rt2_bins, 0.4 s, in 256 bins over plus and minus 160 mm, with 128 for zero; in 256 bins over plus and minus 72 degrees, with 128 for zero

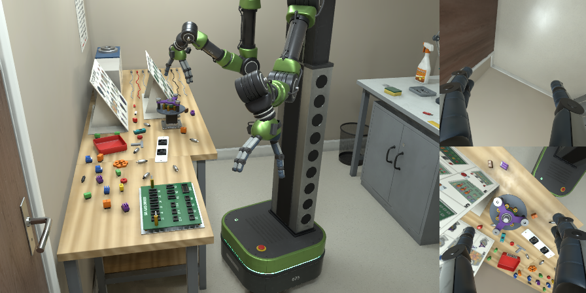R 399 -313 1054, 1 -5 -100, -48 88 -5, 126, tips 0 -75 146, 12 74 147, -12 74 147. L 531 686 1069, 33 34 -88, -94 6 -33, 126, tips 0 75 145, 12 -74 147, -12 -74 147. Base. Camera 1104 1593 1654, -40 -81 -43, -90 44 1

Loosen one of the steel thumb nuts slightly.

0 124 135 122 131 129 130 0 128 128 128 128 128 128 128 128 128 128 128 128 128 128 128 0 128 128 128 128 128 128 128 128 128 128 128 128
